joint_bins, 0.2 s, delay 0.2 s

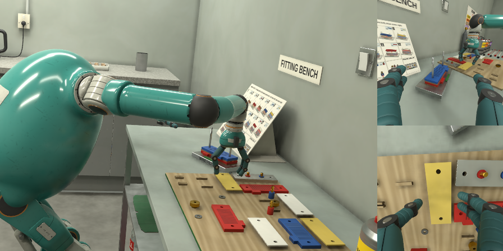R joints 87 84 -60 100 91 -85 58, 517 -351 57, 1 0 -100, 94 -34 1, 68, tips 0 -43 146, 12 42 147, -12 42 147. L joints 72 66 -59 110 14 7 145, 559 19 129, 42 -90 -8, -91 -42 0, 126, tips 0 75 145, 12 -74 147, -12 -74 147. Torso joints 371. Base. Camera -479 -1547 583, 54 80 -24, 84 -53 11

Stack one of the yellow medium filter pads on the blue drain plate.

127 127 127 126 128 128 127 137 128 128 128 128 128 128 128 128 128 128 128 128 128 128 128 128 255 128 128 128 128 128 128 128 128 128 128 128 128 128
